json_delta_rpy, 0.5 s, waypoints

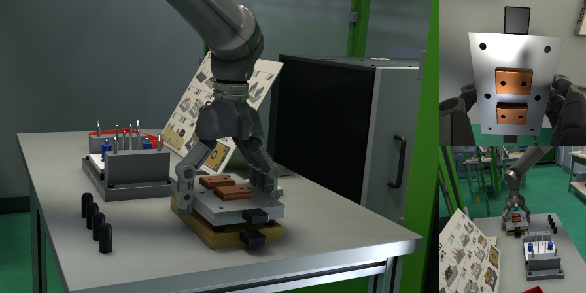R 547 -462 45, -1 1 -100, 99 -16 -1, 118, tips 0 -72 177, 30 69 178, 0 69 178, -30 69 178. Camera 41 -1190 340, 55 81 -22, 83 -55 5

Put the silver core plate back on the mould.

{"arm": {"position": {"x": -2.8, "y": 25.9, "z": 70.4}, "rotation": {"roll": -0.2, "pitch": -0.1, "yaw": 0.0}, "grip": 0.68, "thumb": {"thumb_x": 0.0, "thumb_y": 34.5, "thumb_z": -0.1}, "index": {"index_x": 0.0, "index_y": -24.0, "index_z": 0.0}, "middle": {"middle_x": 0.0, "middle_y": -23.1, "middle_z": 0.0}, "ring": {"ring_x": 0.0, "ring_y": -23.1, "ring_z": 0.0}}}
